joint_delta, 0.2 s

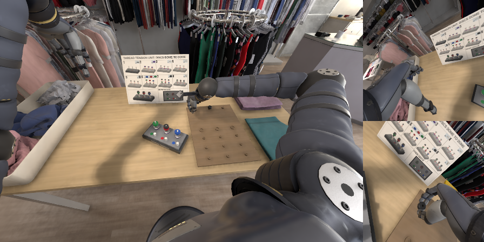R joints 101 69 -110 119 52 -66 75, 523 -317 103, 1 0 -100, 97 -25 1, 18, tips 15 31 123, 23 64 124, 6 65 125, -10 43 55, -22 42 51. L joints 89 6 -41 78 39 -115 43, 609 47 378, 0 0 -100, -100 0 0, 96, tips 15 12 123, 21 -106 124, 4 -106 125, -13 -107 122, -28 -104 102. Torso joints 654. Base. Camera 120 -38 544, 59 -32 -74, -47 -88 0

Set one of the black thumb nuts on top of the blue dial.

R503489516568500447548485t501511497i499495498m500495498r500500500l501500501 B500500500
